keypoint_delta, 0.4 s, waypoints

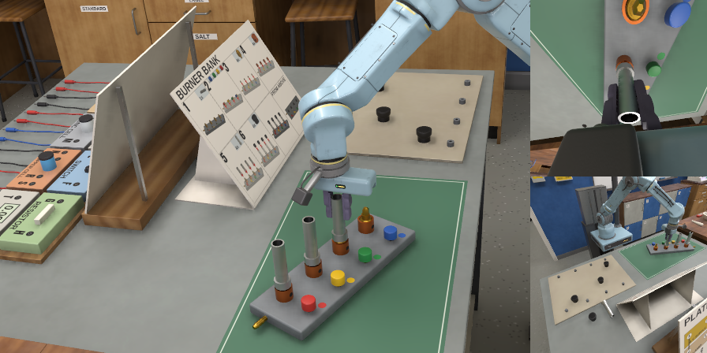R 41 749 1094, 0 100 0, 92 0 -39, 20. Base. Camera 860, -6 52 85, 99 11 0

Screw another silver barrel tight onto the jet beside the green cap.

R502500501515500504487500495
